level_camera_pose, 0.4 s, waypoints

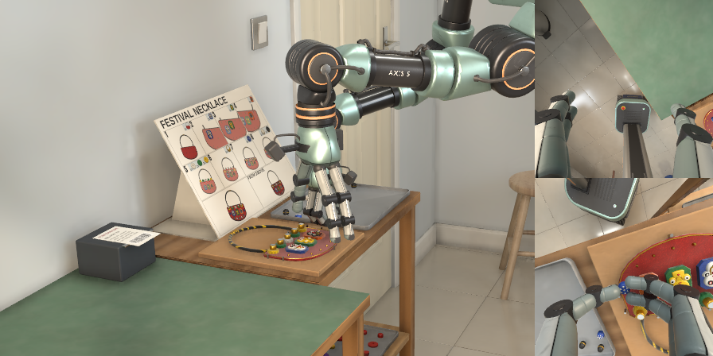R 105 656 1818, 6 100 6, -66 9 -74, 6, tips 0 -13 130, 12 10 131, -12 9 131. L 59 455 1286, 0 100 0, -41 0 91, 126, tips 0 75 145, 12 -74 147, -12 -74 147. Base. Camera 699, -1 29 96, 100 4 0
R526664705506600506434509426006t500500500i500500500m500500500 L515614572500600500459500591126t500500500i500500500m500500500 B500500500

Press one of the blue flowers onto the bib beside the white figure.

R510664683509599510438513423000t500503498i500498498m500497498 L515614571500600500459500591126
